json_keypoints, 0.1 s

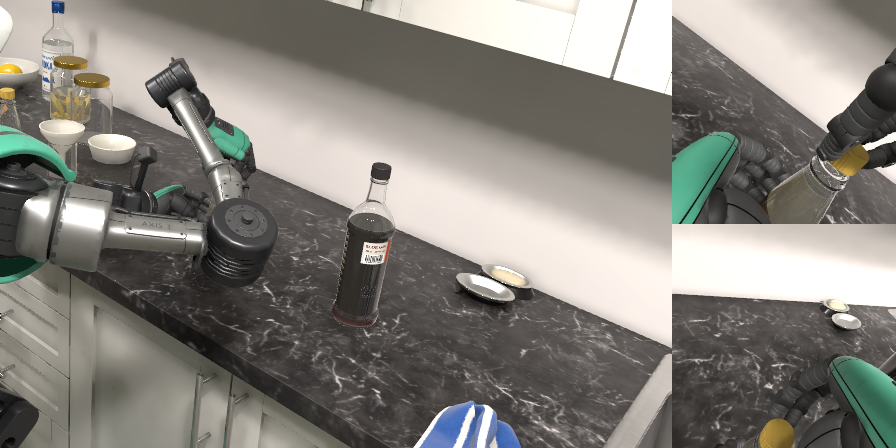R 519 -143 176, 19 20 -96, 77 -63 2, 24, tips 13 25 124, 24 64 125, 6 65 125, -10 43 56, -22 42 51. L 515 -137 92, 65 -66 -38, -72 -70 0, 41, tips 16 -17 125, 21 -72 125, 4 -75 126, -12 -72 121, -28 -68 109. Camera -452 -1014 706, 77 49 -41, 59 -80 15
{"right": {"points": [496.7, -167.1, 291.1, 502.1, -129.0, 175.3, 536.3, -156.9, 176.1], "thumb": [12.7, 25.2, 124.3], "index": [24.2, 63.9, 125.5], "middle": [6.0, 64.8, 124.8], "ring": [-10.2, 43.3, 55.8], "little": [-21.9, 41.5, 50.9]}, "left": {"points": [437.7, -57.8, 137.3, 493.2, -158.8, 92.1, 537.2, -116.0, 92.0], "thumb": [15.9, -17.1, 124.6], "index": [21.4, -72.1, 125.3], "middle": [3.8, -74.9, 125.8], "ring": [-12.3, -72.5, 121.3], "little": [-27.6, -68.1, 109.2]}}

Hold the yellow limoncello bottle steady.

{"right": {"points": [499.3, -173.0, 289.8, 499.8, -130.1, 175.3, 539.9, -155.9, 175.7], "thumb": [12.7, 24.5, 124.3], "index": [24.2, 66.9, 125.5], "middle": [6.0, 67.0, 124.9], "ring": [-10.4, 43.6, 55.4], "little": [-21.2, 40.8, 51.3]}, "left": {"points": [438.1, -58.0, 137.1, 498.9, -154.0, 91.8, 532.4, -121.3, 91.7], "thumb": [16.1, -54.0, 113.3], "index": [20.5, -52.5, 119.6], "middle": [4.0, -61.2, 121.8], "ring": [-11.3, -66.9, 119.8], "little": [-27.6, -67.9, 109.2]}}
